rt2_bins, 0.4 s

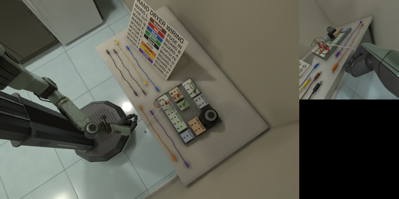R 369 -255 878, 79 35 -50, 31 -94 -18, 0, tips 19 49 148, 23 63 150, 8 52 85, -13 48 75. Base. Camera 398 -549 2045, 9 27 -96, 84 -54 -8

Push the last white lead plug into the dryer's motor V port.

0 128 128 128 128 128 128 236 128 121 129 127 134 129 128 128 129 128 128 129 128 128 128
